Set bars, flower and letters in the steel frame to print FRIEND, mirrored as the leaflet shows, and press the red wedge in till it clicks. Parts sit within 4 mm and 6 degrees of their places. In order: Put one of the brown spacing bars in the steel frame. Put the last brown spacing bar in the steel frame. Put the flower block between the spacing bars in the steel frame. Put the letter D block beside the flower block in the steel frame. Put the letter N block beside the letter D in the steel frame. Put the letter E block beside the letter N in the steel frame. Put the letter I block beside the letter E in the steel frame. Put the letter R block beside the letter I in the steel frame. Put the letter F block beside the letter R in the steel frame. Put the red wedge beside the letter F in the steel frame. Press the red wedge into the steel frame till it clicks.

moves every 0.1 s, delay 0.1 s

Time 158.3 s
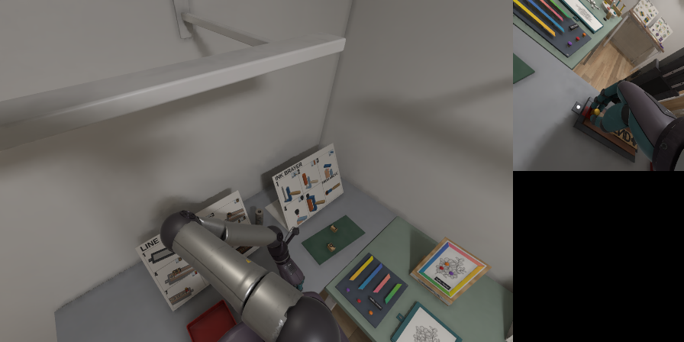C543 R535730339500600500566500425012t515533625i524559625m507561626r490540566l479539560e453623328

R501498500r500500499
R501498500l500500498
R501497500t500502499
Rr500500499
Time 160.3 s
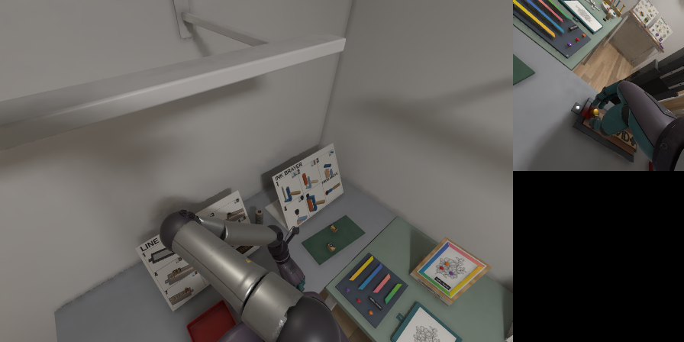C543 R535729339500600500566500425027t515526625i524568626m507568626r490540566l478539559e452622328

Rm499499500
Rl501500501
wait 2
R501496500t500496500i500503500m500504500
R501491500
R500483500t500497500
R500476499
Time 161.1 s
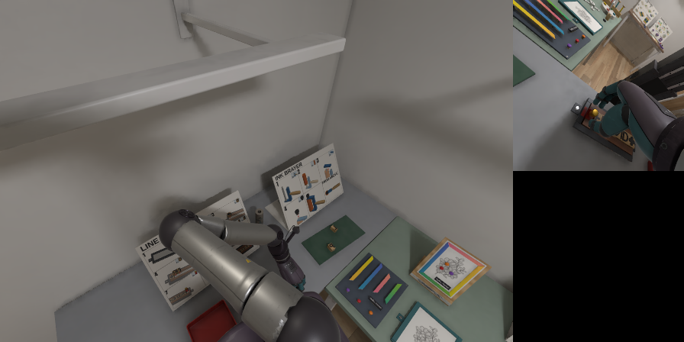C543 R535728339500600500566500425032t515523625i524570626m506571626r490540566l479539560e452622328

R500468499
R501460499
R501452497
R501449493
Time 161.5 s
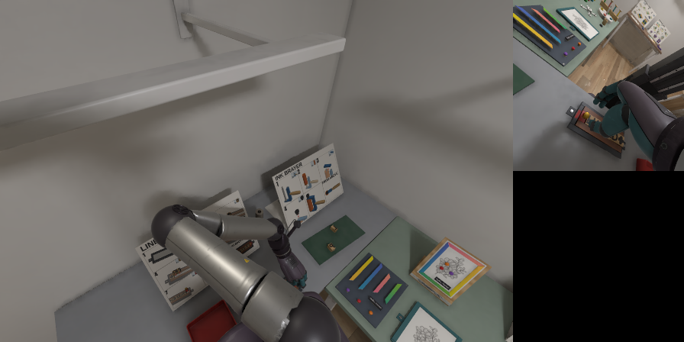C543 R535716339500600500566500425033t515523625i524571626m506571626r490540566l479539560e451614326

R500457485
R499470478
R499484475
R500493477
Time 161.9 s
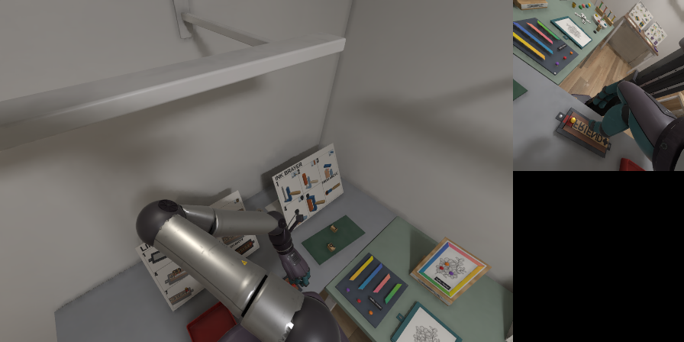C543 R534703334500600500566500425033t515523625i524571626m506571626r490540566l479539560e448603320

R500498485
R501500492
hold
hold
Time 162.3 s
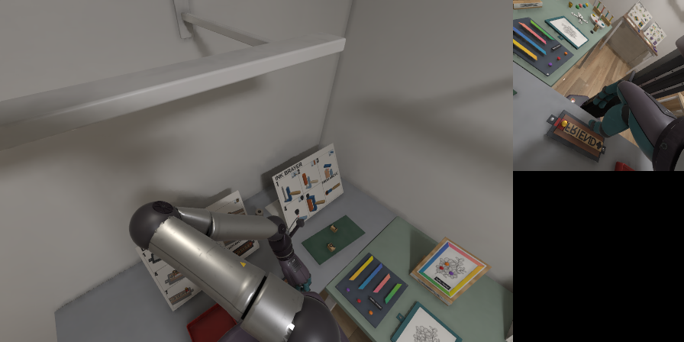C543 R534702329500600500566500425033t515523625i524571626m506571626r490540566l479539560e447600317

hold
hold
hold
hold
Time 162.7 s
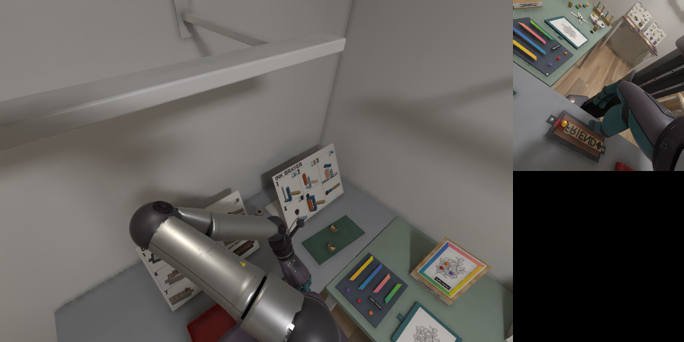C543 R534702329500600500566500425033t515523625i524571626m506571626r490540566l479539560e447601317

hold
hold
hold
hold
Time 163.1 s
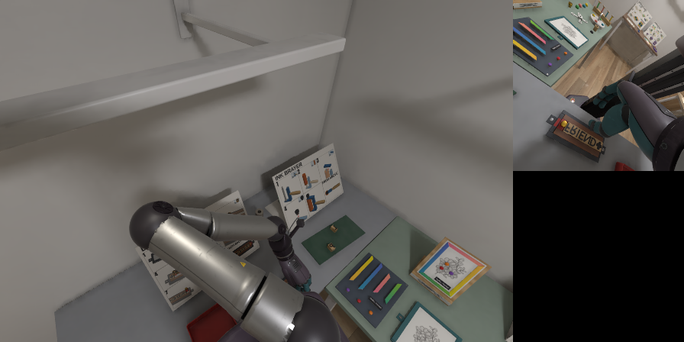C543 R534702329500600500566500425033t515523625i524571626m506571626r490540566l479539560e447601317

done
